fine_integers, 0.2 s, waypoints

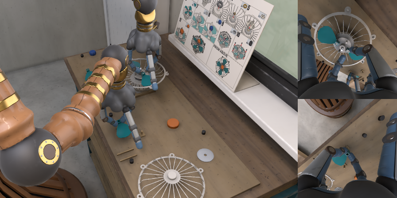R 457 -149 56, 0 7 -100, 99 14 1, 9, tips 0 -13 179, 142 0 161, 0 15 179, -144 0 159. L 632 15 134, -2 4 -100, 99 -11 -3, 23, tips 0 22 178, 139 0 164, 0 -21 179, -139 0 164. Base. Camera 230 -881 819, 33 68 -65, 90 -43 0
45743,-14858,5606,-20304,-23326,-797,851,0,-1337,17892,14219,11,16104,33,1474,17906,-14357,-2,15917,63232,1481,13425,-23073,-20652,-168,2319,0,2165,17841,13862,12,16391,-12,-2114,17852,-13868,15,16386,0,0,0

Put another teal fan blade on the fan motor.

45667,-15049,6335,-20298,-23330,-774,0,0,-737,17592,13305,11,16828,23,784,17478,-13004,-2,16854,63243,1464,13398,-23078,-20634,-95,2352,0,2091,17872,14503,12,15760,-11,-2073,17883,-14557,14,15745,-11,69,-5
